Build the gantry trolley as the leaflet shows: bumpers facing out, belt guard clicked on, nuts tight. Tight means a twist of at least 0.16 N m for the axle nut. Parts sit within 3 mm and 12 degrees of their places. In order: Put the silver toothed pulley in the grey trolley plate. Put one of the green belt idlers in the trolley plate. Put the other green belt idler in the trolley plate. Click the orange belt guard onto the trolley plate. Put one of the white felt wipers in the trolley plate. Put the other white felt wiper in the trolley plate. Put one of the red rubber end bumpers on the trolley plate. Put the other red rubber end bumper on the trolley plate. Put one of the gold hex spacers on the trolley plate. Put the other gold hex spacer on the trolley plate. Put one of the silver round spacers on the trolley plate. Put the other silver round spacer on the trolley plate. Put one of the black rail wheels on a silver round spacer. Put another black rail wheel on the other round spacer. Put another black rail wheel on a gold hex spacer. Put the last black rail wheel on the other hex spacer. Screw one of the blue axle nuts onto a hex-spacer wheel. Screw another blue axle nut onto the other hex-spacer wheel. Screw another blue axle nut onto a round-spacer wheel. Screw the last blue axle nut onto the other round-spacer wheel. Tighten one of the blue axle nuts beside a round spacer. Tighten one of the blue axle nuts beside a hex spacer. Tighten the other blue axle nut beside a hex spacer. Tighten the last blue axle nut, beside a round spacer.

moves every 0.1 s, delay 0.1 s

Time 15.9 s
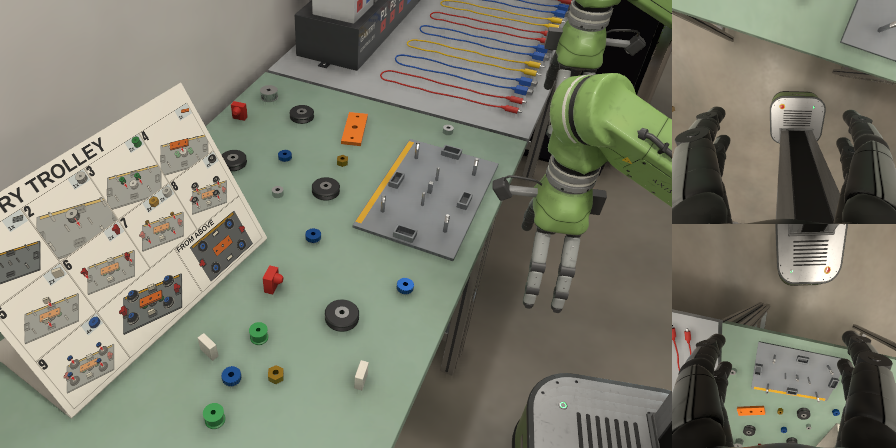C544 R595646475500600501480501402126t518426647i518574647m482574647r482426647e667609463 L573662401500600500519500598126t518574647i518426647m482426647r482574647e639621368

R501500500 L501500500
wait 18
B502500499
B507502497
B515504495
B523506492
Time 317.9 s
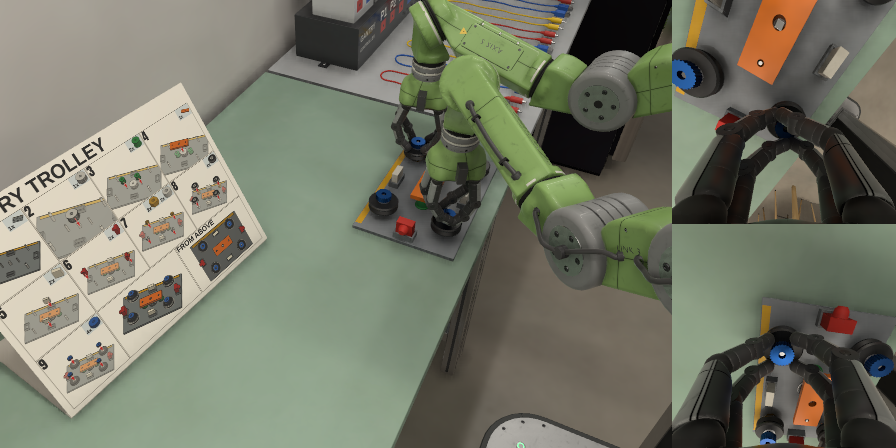C544 R542683501500600501600501494013t518484647i518513647m482513647r482482647e603625454 L548682448499600501600501506000t520497643i518489648m482502643r482509647e576626376

R502502499500448500500t501505500i500495500m500495500r500506500
R502502499500470500500t500505500i500495500m500495500r500505500
Rt500505500i500495500m500495500r500505500
R501502499500497499500t500505500i500495500m500496500r500505500
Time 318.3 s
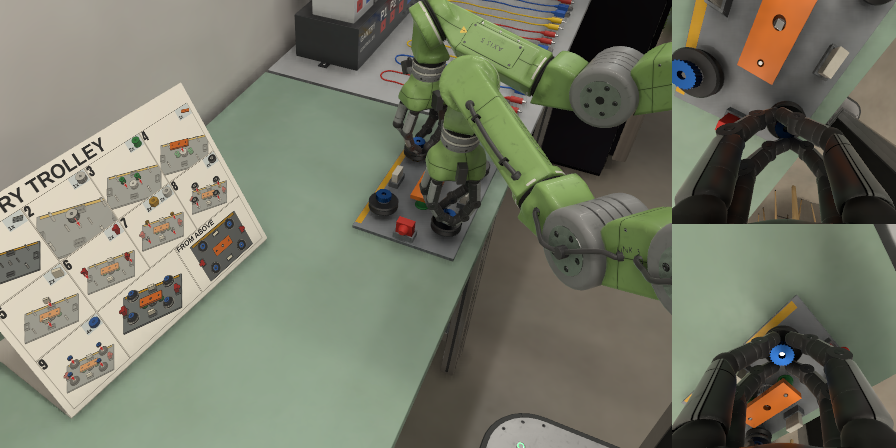C544 R542683501499600500592500540004t519489647i518509647m482508647r482487647e603623454 L548682448499600501600501506000t520497643i518489648m482502643r482509647e576626376

Rt500506500i500500499r500501500
Rt500504498i500494498m500494498r500505498
R502502498500506500500t499509496i500486494m500486494r500513495
R502502498500527500500t499514493i500478490m500480490r500520491
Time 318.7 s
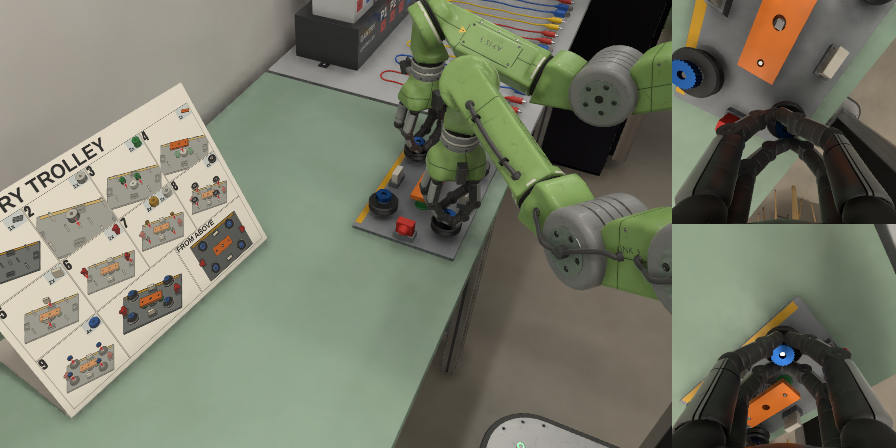C544 R542683501500600500592500540000t519493647i518507647m482505647r482490646e603623454 L548682448499600501600501506000t520497643i518489648m482502643r482509647e576626376

R502501498500546500500t499514493i500479489m500480489r500520490
R502502497500553500500
R500502498500554500500r500518491
R501501498500554500500i500484491m500484491
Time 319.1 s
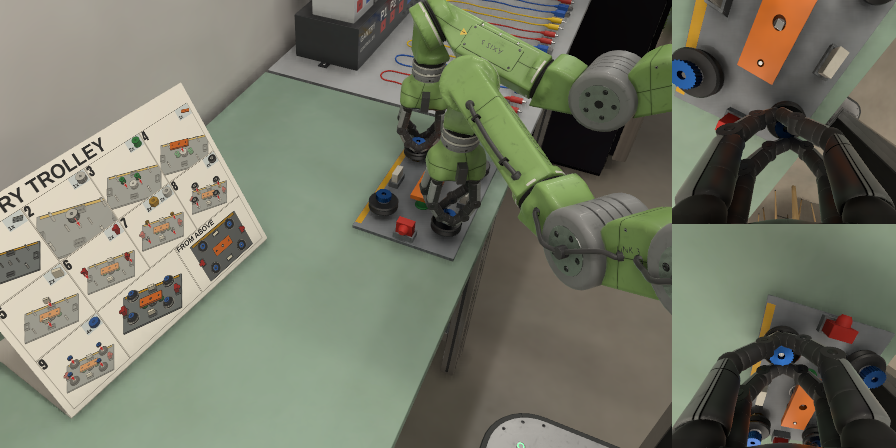C544 R542683500500600501594501466000t519493646i518501645m482504646r482497644e603626454 L548682448499600501600501506000t520497643i518489648m482502643r482509647e576626376

R501502498500555500500
R500501499500555500500r500513493
R501502499499551500500t499515493m500479489
R501502499500537500500i500487493m500480489r500511494
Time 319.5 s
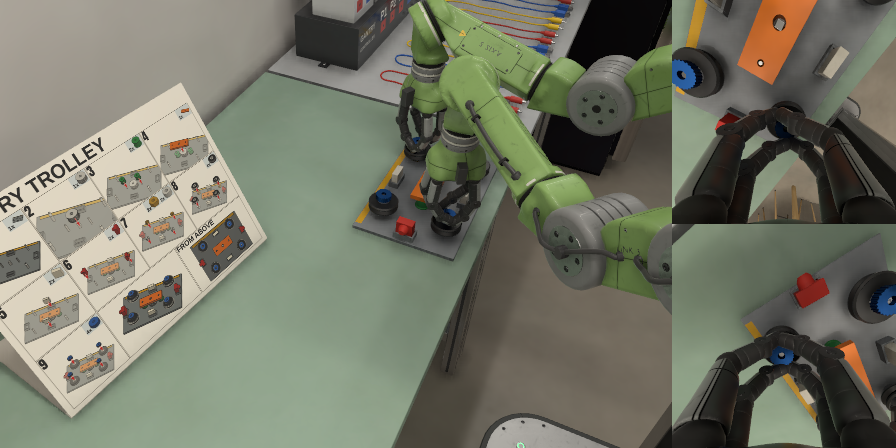C544 R541683500500600501550501414000t519492647i518500644m482505647r482499643e603627454 L548682448499600501600501506000t520497643i518489648m482502643r482509647e576626376

R501502500500525500500t499512495i500490495m500482491r500508496
R501500500500498500500t499514493i500489494m500479490r500508496 L500500500
Rt499516492i500488493m500476488r500508495
Rt499516492i500487493r500510495
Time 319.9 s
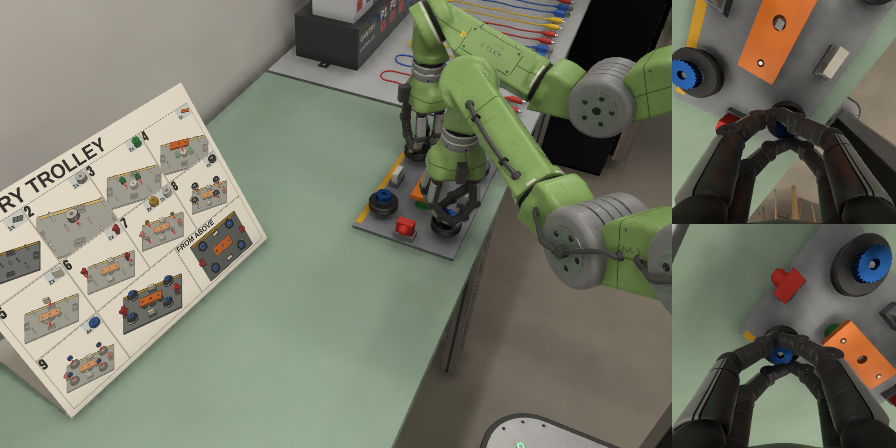C544 R541683500499600501534501406000t519492647i518499644m482508648r482500642e603628454 L548682448499600500600501506000t520498643i518489648m482502643r482509647e576626376

Rm500475487 Lt498493496
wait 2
Rt499511494i500492495m500481490r500506497 L501500499t499498498i500520490m500507496r500483491
R500500500500499500500t499501498i500505500m500495496r500494502 L501500499500499500500t499509501i500507495m500494500r500496496
Rt499492499i500516502m500507498r500485504 Lt499518503i500495498m500482503r500506498
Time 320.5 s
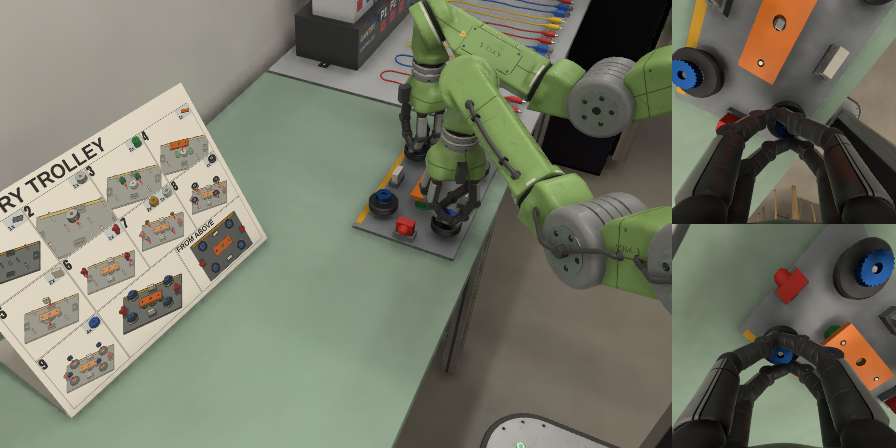C544 R541683500499600501534501406000t519492647i518499644m482508648r482499642e603628454 L548682448499600500600501506000t520498643i518489648m482502643r482509648e576626376

Rt499490500i500519503m500509499r500482505 Lt499519504i500492499m500481504r500509500
Rt499489501i500520504r500479506 Lt499514504m500483504
Rt499493501i500511502r500482504 Lt499508502
Rt500497500i500503500r500493501 Lt499502500m500497500r500502500
